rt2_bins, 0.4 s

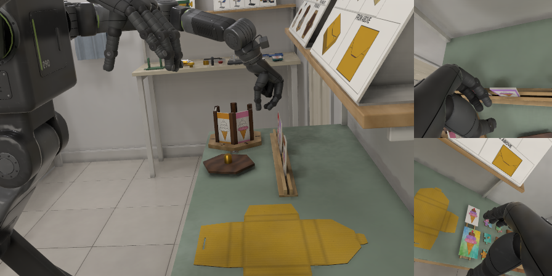R 360 -331 1162, 0 0 -100, 97 -26 0, 96, tips 15 -12 123, 21 106 124, 4 106 125, -13 107 122, -28 104 102. L 575 251 925, -15 -22 -96, -85 -47 24, 15, tips 13 -18 124, 21 -48 121, 4 -48 118, -9 -38 59, -21 -38 54. Camera 522 -1020 1259, -10 95 -31, 99 7 -9

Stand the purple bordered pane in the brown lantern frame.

0 128 128 128 128 128 128 0 128 128 128 128 128 128 128 128 128 128 128 128 128 128 128 142 119 122 128 129 78 215 128 128 128 128 128 128 128 128 128 128 128 128 128 128 128
